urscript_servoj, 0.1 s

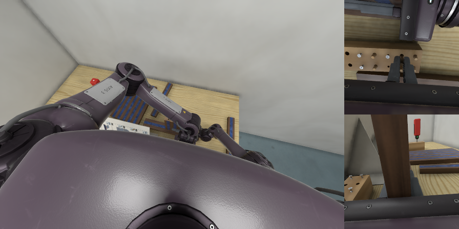R joints 22 11 -51 37 -63 47 155, 358 66 77, 0 100 0, 100 0 0, 22. L joints 68 5 -118 101 -64 -27 5, 255 -16 86, 0 0 -100, 0 -100 0, 6. Torso joints 822. Base. Camera 114 15 791, 42 11 -90, 25 -97 0
servoj([0.3755, 0.1949, -0.8934, 0.6538, -1.0994, 0.8153, 2.7097]) # right
rq_move(204) # right
servoj([1.1915, 0.0901, -2.0623, 1.7585, -1.1156, -0.4664, 0.0869]) # left
rq_move(241) # left
set_torso([0.822])
set_base([0.000, 0.000, 0.0000])

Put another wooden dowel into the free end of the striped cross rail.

servoj([0.3745, 0.1951, -0.8932, 0.6530, -1.0981, 0.8145, 2.7093]) # right
rq_move(255) # right
servoj([1.2199, 0.0997, -2.0321, 1.8103, -1.1625, -0.4546, 0.1303]) # left
rq_move(255) # left
set_base([0.000, 0.000, 0.0002])
